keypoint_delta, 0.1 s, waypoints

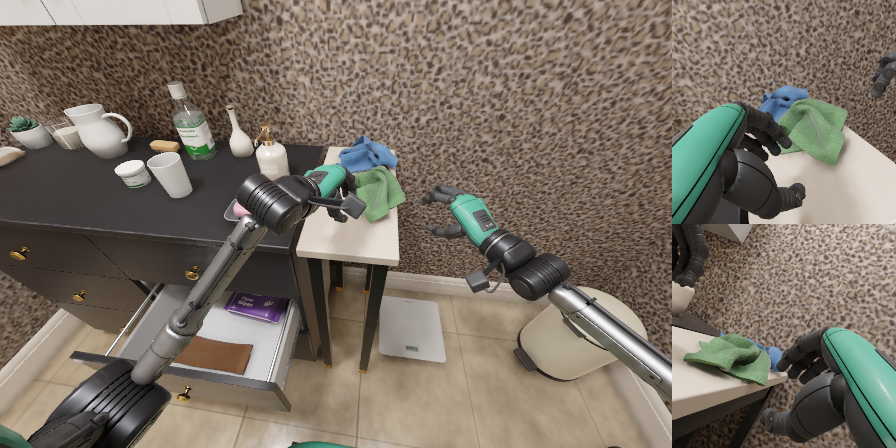R 198 384 414, -40 62 67, -19 -77 60, 43, tips 15 18 125, 21 76 125, 4 76 125, -12 76 122, -28 78 109. L 14 336 394, 31 90 32, -25 40 -88, 40, tips 15 -20 124, 21 -75 125, 4 -75 125, -13 -75 122, -28 -77 109. Base. Head 8 36. Camera 1273, -1 70 71, 100 2 0

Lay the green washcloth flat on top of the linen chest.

R506505511492496500491502493t500500500i500500500m500501500r500499500l500499500 L509504502504497507503499498t500499500i500500500m500501500r500501500l500500500 B500500500
